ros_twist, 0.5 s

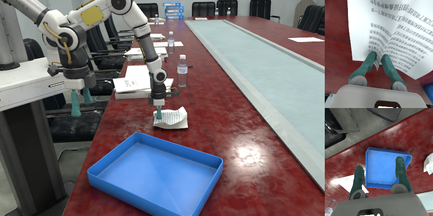R 399 48 230, 0 -1 -100, -59 81 0, 72. L 316 444 15, 0 0 -100, 73 -68 0, 11. Camera 1015 -258 535, -62 65 -44, 72 69 -2

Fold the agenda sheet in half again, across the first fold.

right_twist: {linear: {x: 0.001, y: 0.001, z: 0.000}, angular: {x: 0.00, y: 0.00, z: 0.00}}
right_gripper: {position: 0.072}
left_twist: {linear: {x: 0.000, y: 0.000, z: 0.097}, angular: {x: 0.00, y: 0.00, z: 0.00}}
left_gripper: {position: 0.002}
